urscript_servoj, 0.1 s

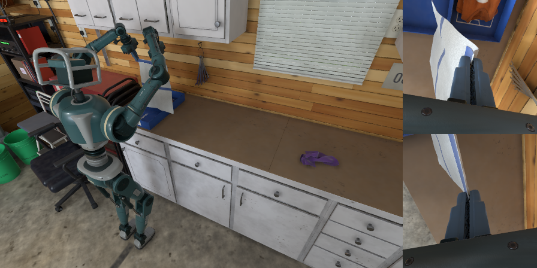R joints 124 15 -87 59 99 -102 -46, 559 -95 480, 34 2 -94, 94 2 34, 3. L joints 125 19 -90 61 101 -101 -45, 559 126 479, 34 -2 -94, 94 3 34, 3. Torso joints 492. Base. Camera -481 -1018 984, 66 42 -63, 50 -86 -5
servoj([2.1558, 0.2652, -1.5167, 1.0233, 1.7223, -1.7766, -0.8100]) # right
rq_move(249) # right
servoj([2.1865, 0.3396, -1.5778, 1.0688, 1.7705, -1.7541, -0.7888]) # left
rq_move(249) # left
set_torso([0.492])
set_base([0.000, 0.000, 0.0000])

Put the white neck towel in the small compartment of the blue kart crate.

servoj([2.1564, 0.2643, -1.5173, 1.0229, 1.7210, -1.7779, -0.8099]) # right
rq_move(243) # right
servoj([2.1869, 0.3409, -1.5783, 1.0700, 1.7693, -1.7550, -0.7890]) # left
rq_move(242) # left
set_base([0.000, 0.026, -0.0001])
